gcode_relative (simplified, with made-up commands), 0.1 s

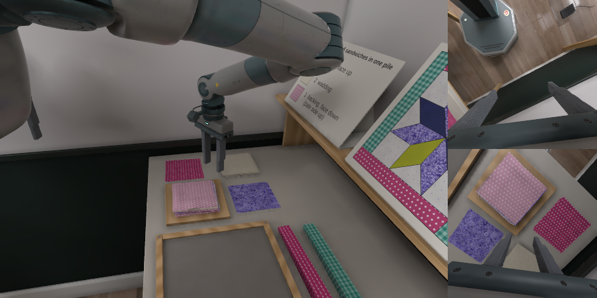R 567 -287 68, -1 0 -100, 63 78 -1, 54. L 443 276 194, 0 0 -100, 0 100 0, 128. Base. Camera -222 -438 598, 85 13 -51, 15 -99 1

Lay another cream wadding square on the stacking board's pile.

T1 G91 G1 X8.6 Y-8.2 Z-1.0 A0.1 B-0.2 C-3.7 S54.0
